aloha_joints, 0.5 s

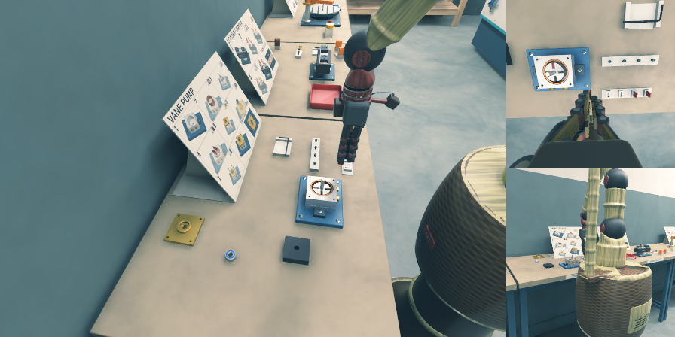R joints 19 1 34 113 -2 34 -13, 422 -139 107, -4 -1 -100, -8 -100 1, 3. Torso joints 277. Camera 585 487 613, 11 -73 -67, -99 -11 -4
[0.331, 0.016, 0.587, 1.972, -0.033, 0.597, -0.226, 0.02, 0.277]

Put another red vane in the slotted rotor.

[0.149, -0.016, 0.556, 1.965, 0.000, 0.634, -0.080, 0.00, 0.277]
